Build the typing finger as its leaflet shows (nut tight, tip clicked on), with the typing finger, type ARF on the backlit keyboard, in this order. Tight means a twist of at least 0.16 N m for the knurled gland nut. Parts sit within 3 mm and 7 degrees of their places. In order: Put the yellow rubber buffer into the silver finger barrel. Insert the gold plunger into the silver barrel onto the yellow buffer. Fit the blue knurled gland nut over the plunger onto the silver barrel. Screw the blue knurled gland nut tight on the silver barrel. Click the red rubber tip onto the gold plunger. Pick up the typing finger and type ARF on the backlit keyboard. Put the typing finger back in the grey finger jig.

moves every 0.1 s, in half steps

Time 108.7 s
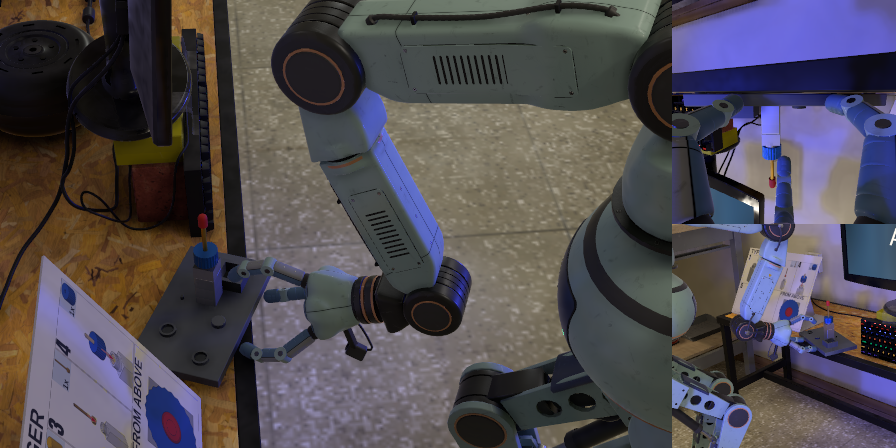C543 R473769499409535525461453421094t500445646i548528647m453527646e497667495

R489500502
R491498504500496500500
R491498504500492500500t500499500
R488496508500492502500t500500501
R484494509502490502500t500500501
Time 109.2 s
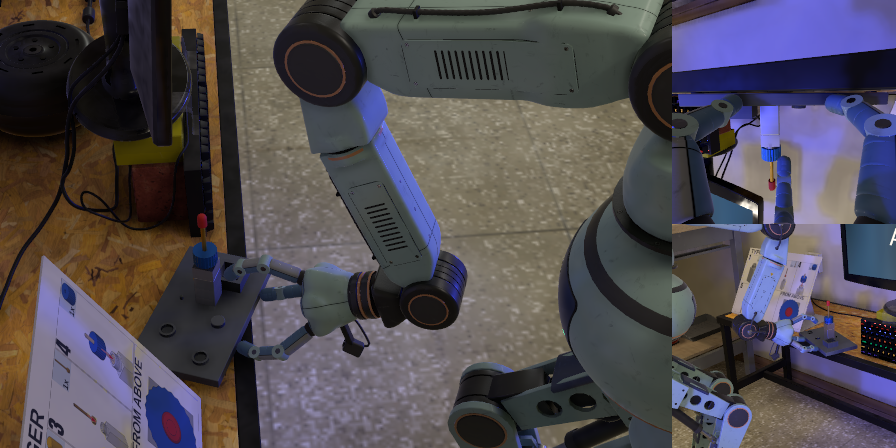C543 R472768499409535522463453420094t500444646i548528647m453527646e497666496

R482496508502490502500
R482496508502490502500t500502500
R484498507502488502500t500503500
R482498508502488502500t500504500
R480498508502488502500
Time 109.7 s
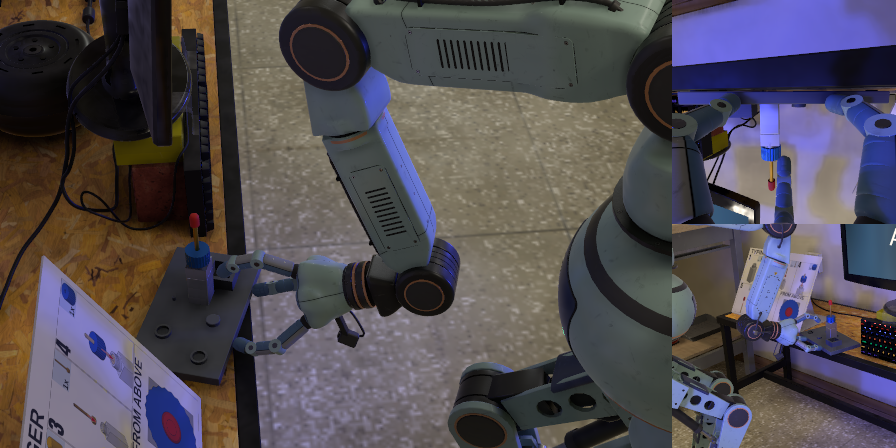C543 R469768500408536516468453418095t500442646i548528647m453527646e499664501

R482498506501488504500t500505501
R485498505
Rt500507501
hold
Rt500508501
R489500502i499500500
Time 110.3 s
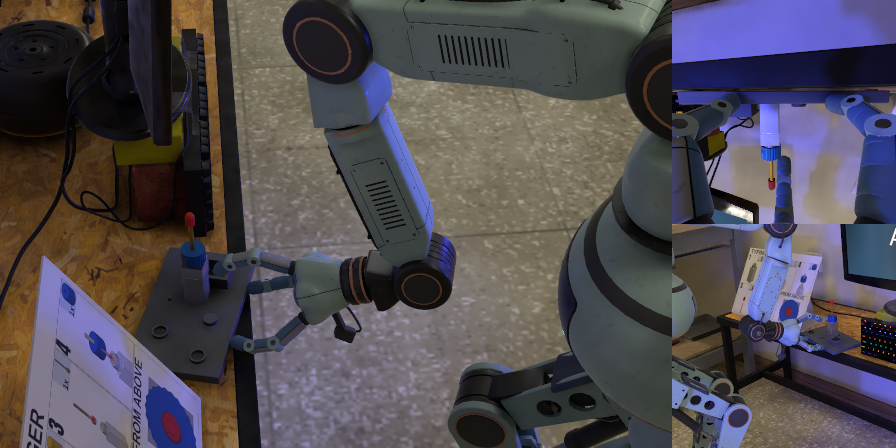C543 R468768501407535513470453417095t500442647i548528647m453527646e500664503

R483500504500490502500t500509501
R474502507500484502500
R469502512501478504500t500509500
R464502515501474504500
R462500514499474504500t500509500
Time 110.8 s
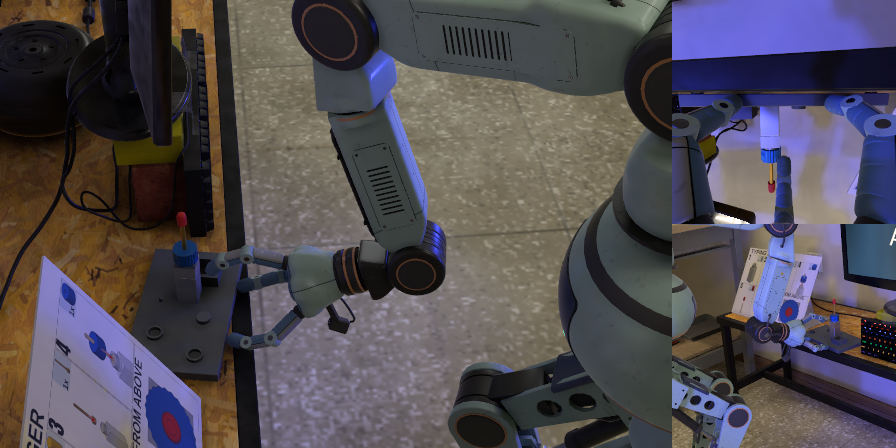C543 R465768503407536504479453414094t500444647i547528647m453527646e503662508

R463498512499476504500
R467498511501478504500
R472498508501482504500
hold
R485498501501492504500
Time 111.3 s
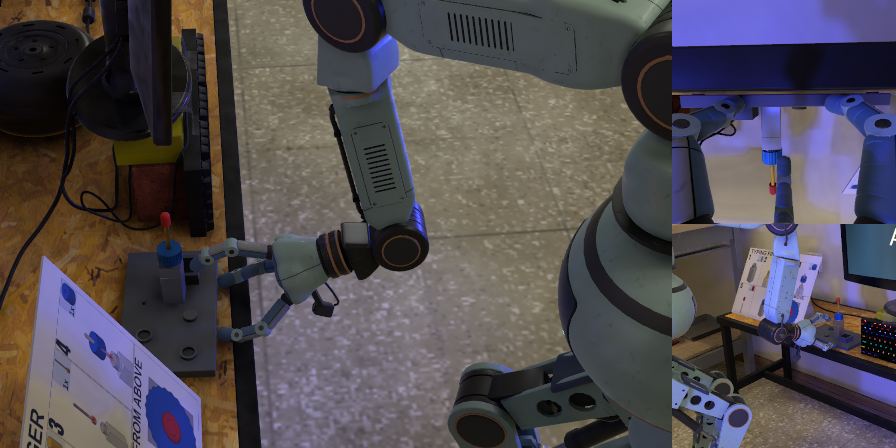C543 R461768505407536492489453413093t500446647i548527647m453527646e505660513

hold
hold
Rt500505500
R496498499
R510494500
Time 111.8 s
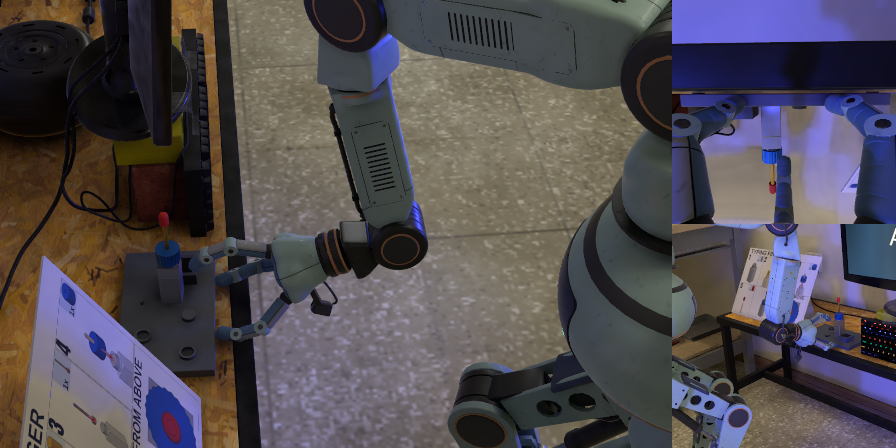C543 R461768505407535491491453412091t500448647i548528647m453527646e506660513

R530488502
R550478505t500498500
R558466505500498502500t500495500
R558460507t500495500
R552460507
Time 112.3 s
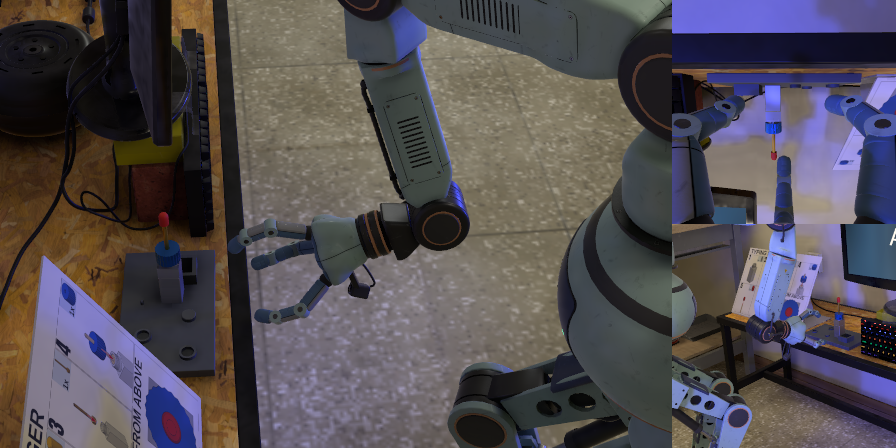C543 R475760507407535490492453412092t500446647i547528647m453527646e511656521

R538468504t500498500
R524480501
R512492501
hold
hold
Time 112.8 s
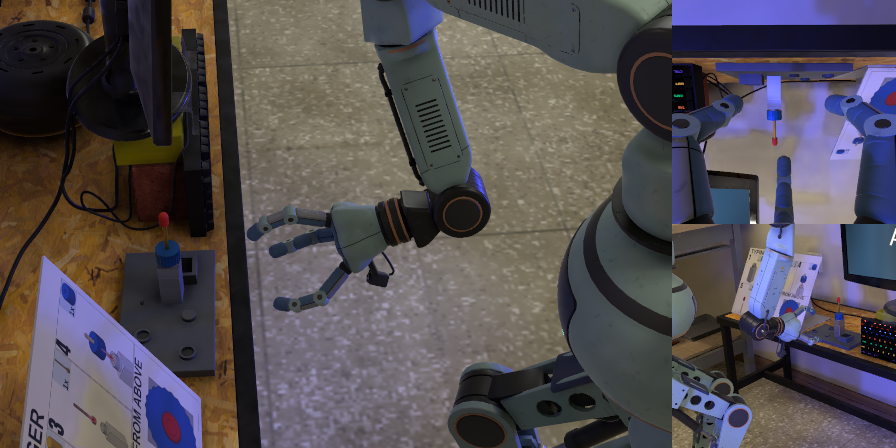C543 R479756507407534490492453412093t500445647i547528647m453527646e515652526

hold
hold
hold
hold
hold
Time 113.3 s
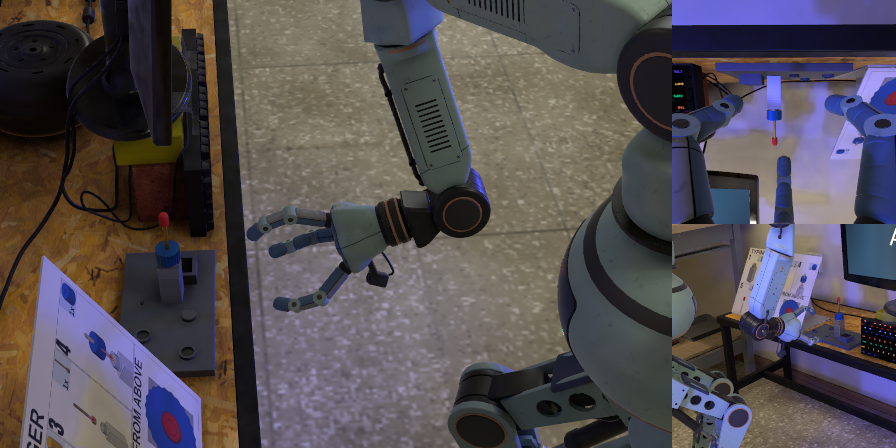C543 R479756507407534490492453412093t500445647i547528647m453527646e515652526

hold
hold
hold
hold
hold
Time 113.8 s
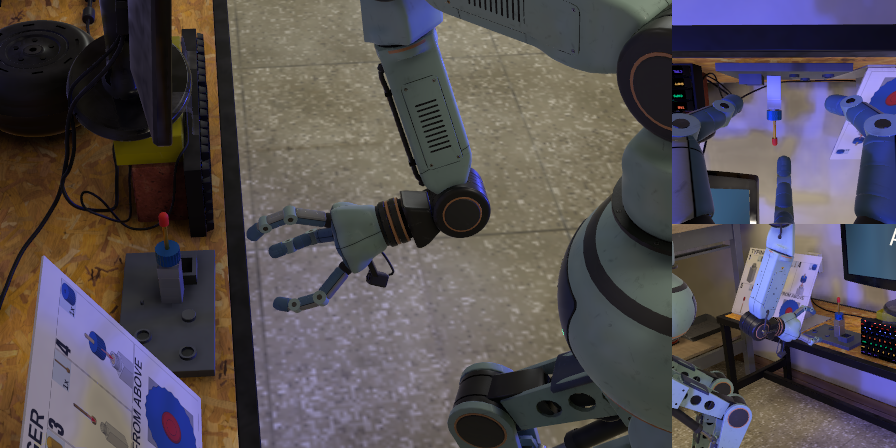C543 R479756507407534490492453412093t500445647i547528647m453527646e515652526

done
